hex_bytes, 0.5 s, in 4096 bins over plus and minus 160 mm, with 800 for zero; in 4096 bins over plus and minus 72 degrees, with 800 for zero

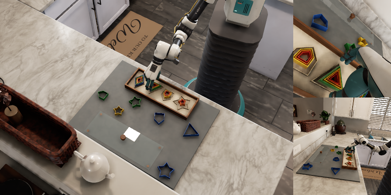R 50 1574 1080, 0 100 0, -53 0 -85, 79, tips 15 0 125, 24 94 126, 6 94 126, -10 42 63, -21 39 57. Base. Camera 1642, 0 85 53, 100 -1 0

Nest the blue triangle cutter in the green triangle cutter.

8008007408008008002F08008008008008008008008008008067F28207FE80180C800800800
